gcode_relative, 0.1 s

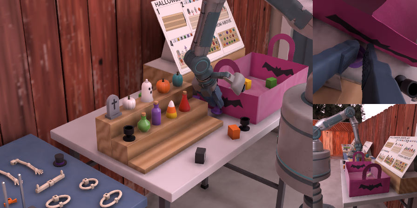R 466 -76 54, -12 -52 -85, -98 -6 18, 11. Base. Camera -345 1408 861, 54 -72 -43, -80 -60 -1

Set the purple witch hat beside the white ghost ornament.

G91 G1 X-2.5 Y7.2 Z10.5 A0.0 B0.0 C0.0 S7.0
